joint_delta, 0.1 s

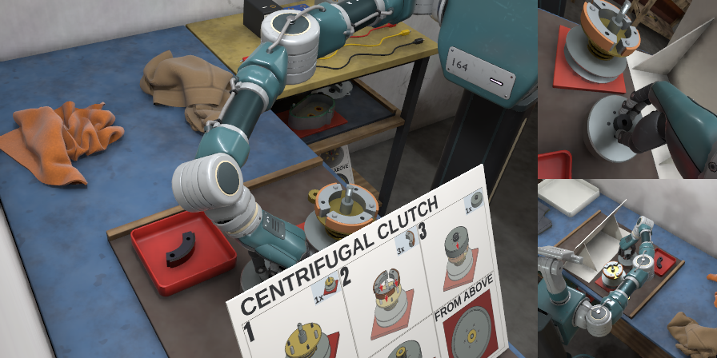R joints 84 7 -94 36 125 -93 -108, 602 15 67, 0 0 -100, -72 69 0, 20, tips 14 29 124, 25 65 126, 6 64 125, -10 40 59, -21 40 53. Torso joints 629. Base. Camera 1017 378 743, -54 -52 -66, -73 68 6

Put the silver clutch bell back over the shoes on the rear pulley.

R525510516525500473517485t504527490i496483494m500488495r500501498l500501499 T504 B500500500
